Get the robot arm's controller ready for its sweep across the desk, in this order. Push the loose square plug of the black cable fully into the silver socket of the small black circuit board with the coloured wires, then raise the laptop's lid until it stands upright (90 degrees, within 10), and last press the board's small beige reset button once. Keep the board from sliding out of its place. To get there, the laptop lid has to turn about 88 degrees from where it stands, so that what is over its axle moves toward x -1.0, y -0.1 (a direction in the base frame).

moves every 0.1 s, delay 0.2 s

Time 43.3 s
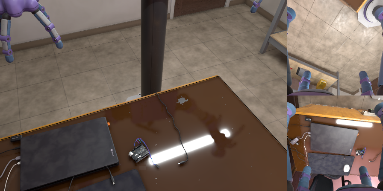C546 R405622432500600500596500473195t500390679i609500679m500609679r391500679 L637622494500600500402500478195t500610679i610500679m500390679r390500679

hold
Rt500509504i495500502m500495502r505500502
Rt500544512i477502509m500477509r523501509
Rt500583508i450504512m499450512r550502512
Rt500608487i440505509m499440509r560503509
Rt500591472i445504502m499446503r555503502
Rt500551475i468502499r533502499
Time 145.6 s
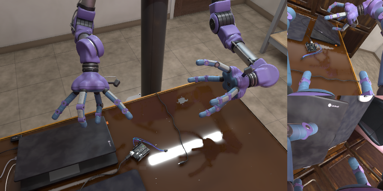C546 R454685391503570428482430431103t500438679i646500657m500561679r355500658 L556671421403507476485408535195t500610679i610500679m500391679r390500679

R505508482518493507500t500498500m500502500
R505507484517493506500m500502500
R504506485517493506500t500498500m500502500
R504505487517493506500m500502500
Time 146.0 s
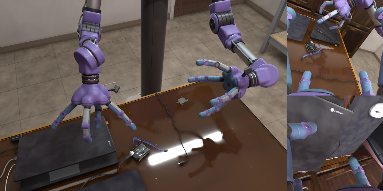C546 R457690383501587451499451413108t500436679i646500657m500563679r355500658 L556671421403507476485408535195t500610679i610500679m500391679r390500679

R505504489517493506500t500498500m500502500
R504503491517493506500
R504501493517493506500t500498500m500502500
R503501497517493506500
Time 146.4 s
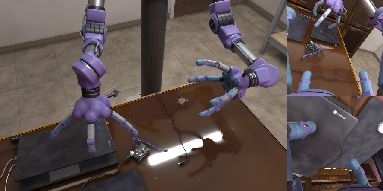C546 R458692379498596471510472405111t500434679i646500657m500565679r355500658 L556671421403507476485408535195t500610679i610500679m500391679r390500679

R503502500516493505500m500502500
R502507501511495503500
R501513501506498502500
R500519502504499501500
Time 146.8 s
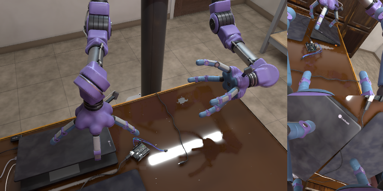C546 R460694378492600497524499403115t500433679i646500657m500567679r355500658 L556671421403507476485408535195t500610679i610500679m500391679r390500679

R500521502503498501500
R499518502502499501500
R500515503501499500500
R500512502
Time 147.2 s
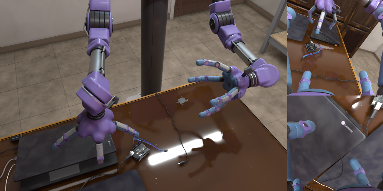C546 R460702379490599503526506404115t500433679i646500657m500567679r355500658 L556671421403507476485408535195t500610679i610500679m500391679r390500679

R499510503500500500500
R499506501
R499502500
hold
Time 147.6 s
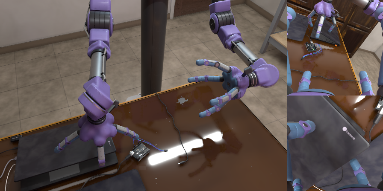C546 R459706380490599504526507404115t500433679i646500657m500567679r355500658 L556671421403507476485408535195t500610679i610500679m500391679r390500679

hold
R499501504
R498501507
R497501509
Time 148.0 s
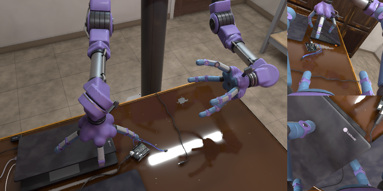C546 R459707380490599504526507404115t500433679i646500657m500567679r355500658 L556671421403507476485408535195t500610679i610500679m500391679r390500679

R497500508
R497497507
R498493505499500501500
R499488505497500501500
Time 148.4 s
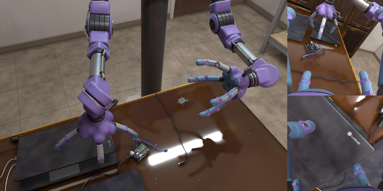C546 R458707383490599504526506404115t500433679i646500657m500567679r355500658 L556671421403507476485408535195t500610679i610500679m500391679r390500679

R499483506496500501500
R498479508495500501500m499496500
R497477511494501501500m499495499
R496475514492501502500m499494499
